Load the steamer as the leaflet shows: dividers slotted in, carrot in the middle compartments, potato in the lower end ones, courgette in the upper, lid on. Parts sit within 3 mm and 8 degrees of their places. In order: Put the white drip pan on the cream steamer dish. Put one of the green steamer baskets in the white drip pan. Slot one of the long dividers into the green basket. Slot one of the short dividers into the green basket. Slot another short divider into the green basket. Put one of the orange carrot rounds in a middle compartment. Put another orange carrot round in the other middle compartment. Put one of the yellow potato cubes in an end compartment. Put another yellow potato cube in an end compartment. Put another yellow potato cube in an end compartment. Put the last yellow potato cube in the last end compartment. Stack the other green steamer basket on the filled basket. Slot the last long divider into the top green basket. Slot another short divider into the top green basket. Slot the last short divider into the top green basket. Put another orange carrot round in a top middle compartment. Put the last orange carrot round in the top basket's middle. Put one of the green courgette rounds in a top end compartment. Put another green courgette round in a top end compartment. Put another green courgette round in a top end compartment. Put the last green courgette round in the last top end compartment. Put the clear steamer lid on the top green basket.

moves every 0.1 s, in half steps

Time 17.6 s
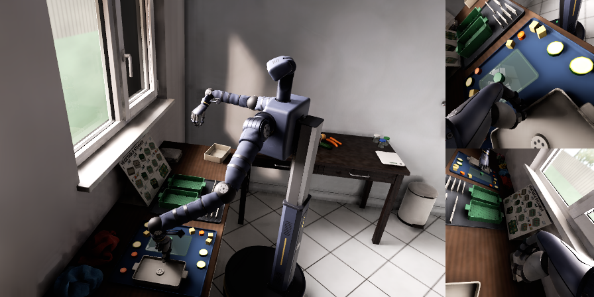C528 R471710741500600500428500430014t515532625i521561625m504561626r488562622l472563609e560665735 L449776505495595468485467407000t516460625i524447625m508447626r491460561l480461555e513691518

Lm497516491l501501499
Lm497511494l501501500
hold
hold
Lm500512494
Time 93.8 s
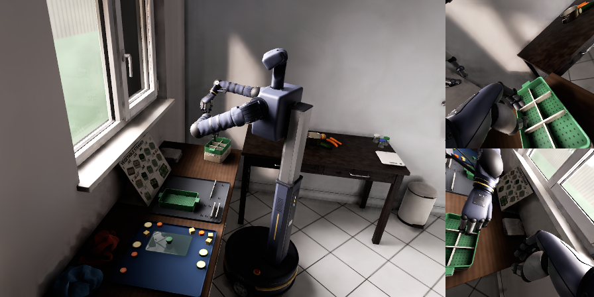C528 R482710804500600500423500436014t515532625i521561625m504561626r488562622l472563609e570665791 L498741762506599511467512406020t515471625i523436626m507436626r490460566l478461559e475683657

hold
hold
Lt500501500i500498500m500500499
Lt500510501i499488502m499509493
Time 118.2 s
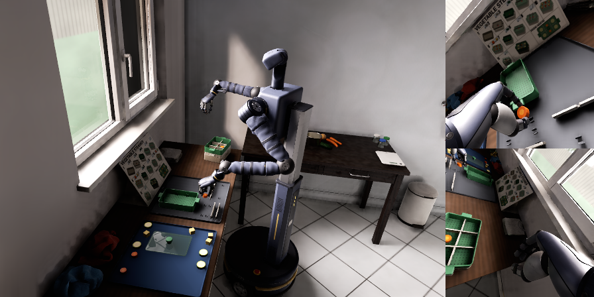C528 R482710804500600500423500436014t515532625i521561625m504561626r488562622l472563609e570665791 L489762614498600500600502493013t515473624i515435626m507456566r490458559l478459553e591701596

L499484603502522501500l501501501e472512484
L499486603502520501500m499500501r500500501e456514473
L501486606500520500500e442518470
L500486608502520501500t500495499i501505498e429522472
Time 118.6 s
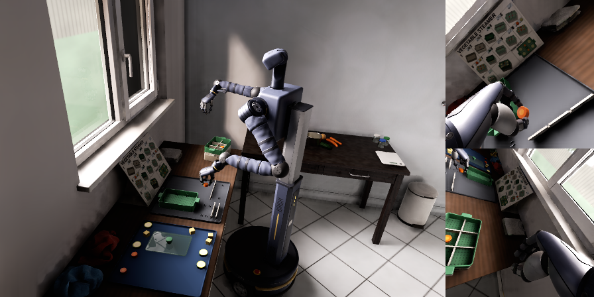C528 R482710804500600500423500436014t515532625i521561625m504561626r488562622l472563609e570665791 L489759640497600500597503476013t515473624i515435626m506456568r490459561l479460555e582704592

L499488605502520501500t500494499i501506498r500500499e420528482
L499488603500520500500t500492498i501507498m500500499l500499499e429538510
L501486606502520501500t501488497i501511497m500499498r500499498e442546535
L504484609502520501500t502485496i502514496m500500497r500499498l500499498e438546541
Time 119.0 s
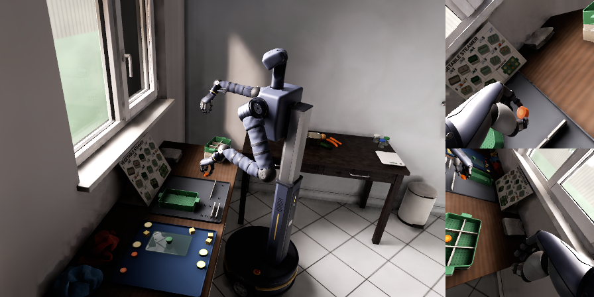C528 R482710804500600500423500436014t515532625i521561625m504561626r488562622l472563609e570665791 L488756663496600501592504461012t515472624i515435625m506456567r490459560l478459554e567712594

L504484609500520500500t501490498i501510498m500500497r500499497l500499498e430542544
L503484606500520500500t501492498i501508498m500500497e439538558
L503482604502520501500t501490498i502510498m500499498r500499498l500499498e434534558
L505482605503520499500t501493498i501507498e427528556
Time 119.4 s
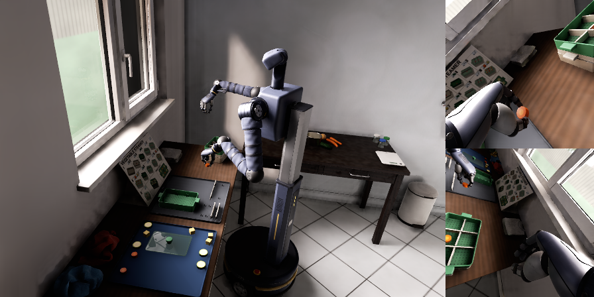C528 R482710804500600500423500436014t515532625i521561625m504561626r488562622l472563609e570665791 L489752687496600502585504448012t515472624i515435625m506456563r490458557l478458552e552721605

L503484604503520499500t501494499l501500500e432524566
L502486608502520501500t500495499i500506498m500500501r500500501l501501501e427518568
L504486609502520501500t501494499m500500502r500501501e413510566
L503486606502520501500t500491498i501508498m500500501e412502568
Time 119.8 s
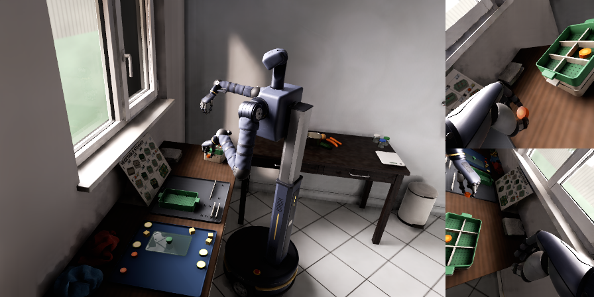C528 R482710804500600500423500436014t515532625i521561625m504561626r488562622l472563609e570665791 L490749711496600503576505436013t515473624i515435625m506455564r490457557l479459552e535725620

L503488606502520501500t501488497i502510497r500500499e417494572
L506490608503520499500t501486496i502513496m500500499l500499499e420486575
L507490606503522499500t501485496i502514496e415474573
L508488604502522501500t501485496i502515496m500500499e411464572
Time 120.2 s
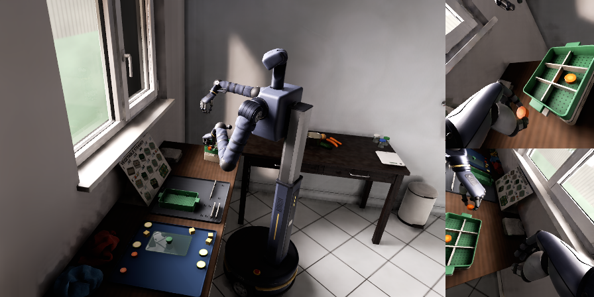C528 R482710804500600500423500436014t515532625i521561625m504561626r488562622l472563609e570665791 L491747732496600504567505426012t515472624i515436625m506455564r490458557l478458551e517722637

L510490602502524501500t501484496e431462576
L518494605503526499500t502485496e465470581
L523498601503526499500t501486496i502514496e488476580
L526500593504526499500t501489497i502512496e497478573
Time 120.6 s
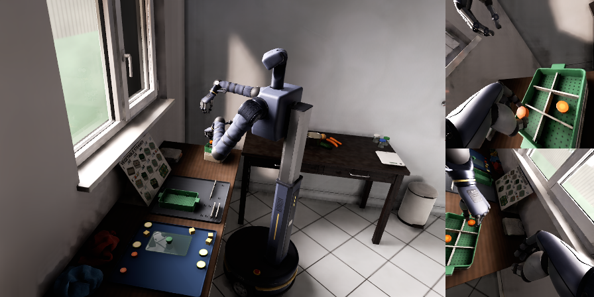C528 R482710804500600500423500436014t515532625i521561625m504561626r488562622l472563609e570665791 L494746757496600504550506414012t515472624i515435625m506455563r490457556l478458551e507715654

L522506566504520499500t501491498i502509497
L513512538503512499500t501493498i501508498
L506510515t501492498
L503502503i501509498
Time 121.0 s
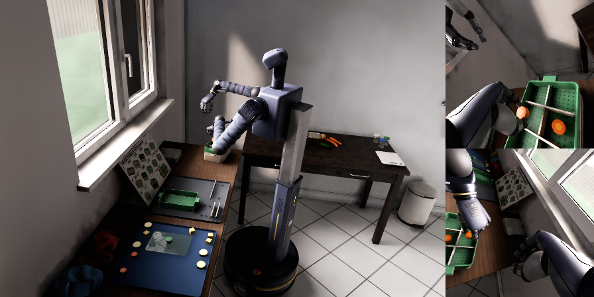C528 R482710804500600500423500436014t515532625i521561625m504561626r488562622l472563609e570665791 L497748767497600505541506409012t515472624i515435625m506455563r490457556l478458551e507712662

Lt501494499i501506499
Lm500500501r500500501l500501501
Lm500500502
Lt500495499r500500502l501501502
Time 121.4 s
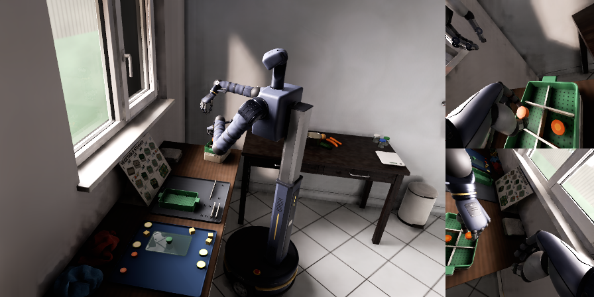C528 R482710804500600500423500436014t515532625i521561625m504561626r488562622l472563609e570665791 L497748767497600506541507409012t515472624i515435626m506455564r490458557l478459552e507712662

Lt500496499i501505499m500500502
Lm500500502r500501502
Li500505499m500501502l500500501
Lt500496499m500501502l500501501
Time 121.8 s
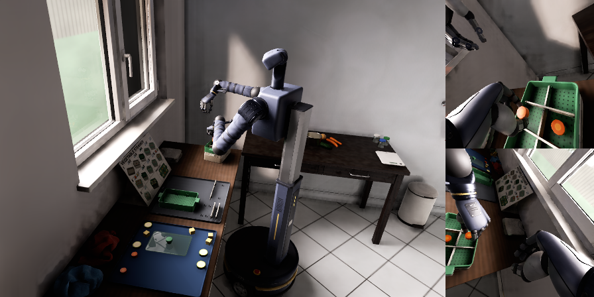C528 R482710804500600500423500436014t515532625i521561625m504561626r488562622l472563609e570665791 L497748767497600506541507409013t515473624i515435626m506456566r490458559l479459553e507712662

L500502500
L500516500500502500500
L501530498
L501536498
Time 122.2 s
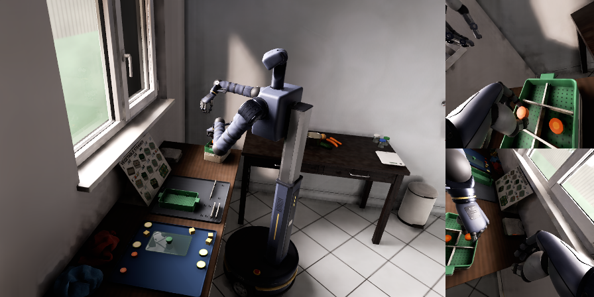C528 R482710804500600500423500436014t515532625i521561625m504561626r488562622l472563609e570665791 L497752767497600506540507409012t515473624i515435626m506457567r490459560l479460554e508713662

L501534498
L500528500
L500522500
L500512500
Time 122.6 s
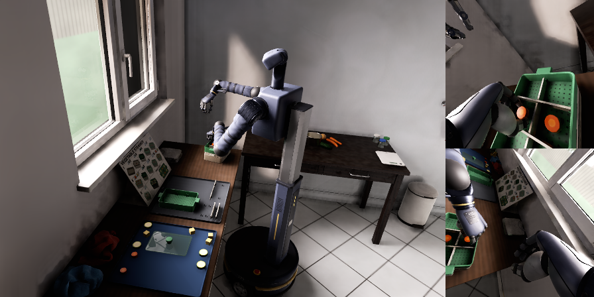C528 R482710804500600500423500436014t515532625i521561625m504561626r488562622l472563609e570665791 L497758767497600506540507409012t515473624i515435626m506457567r490459560l479460554e509714661

L500506500
hold
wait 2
Lt500498500i500502500
L499498497t499500500i500501500
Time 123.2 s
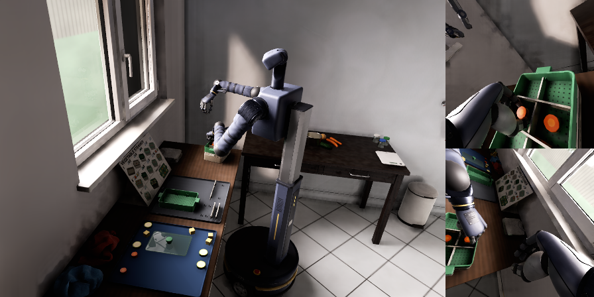C528 R482710804500600500423500436014t515532625i521561625m504561626r488562622l472563609e570665791 L497758767497600506540507409013t515473624i515434626m506457567r490459560l479460554e509714661

Lt500502500i500499500
Lt500503500i500497500
Lt500504500i500496500
Li500495500r500500501l500500501
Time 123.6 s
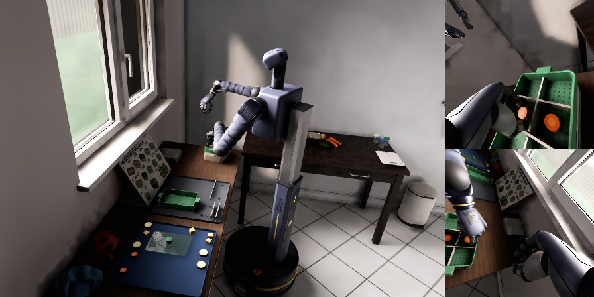C528 R482710804500600500423500436014t515532625i521561625m504561626r488562622l472563609e570665791 L497758767497600506540507409017t515476624i515432626m506457567r490459560l479460554e509714661

Lt500501500m500500502r500501503l500500502
Li500499499m500500505r500501505
L500500500m500500505l500500502
Lm500500505l500500502
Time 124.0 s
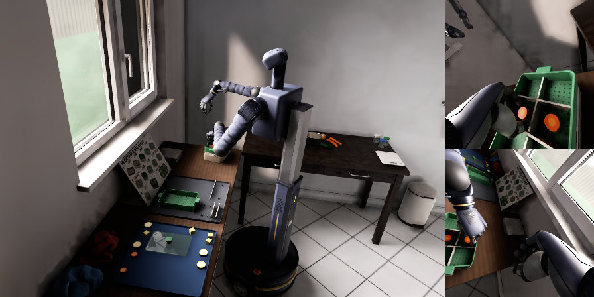C528 R482710804500600500423500436014t515532625i521561625m504561626r488562622l472563609e570665791 L497758767497600506540507409019t515477624i515429625m506457571r490460564l478460556e509714661

Lm500500502r500500502
Lm500500502l500500502
L502486501
L502462501
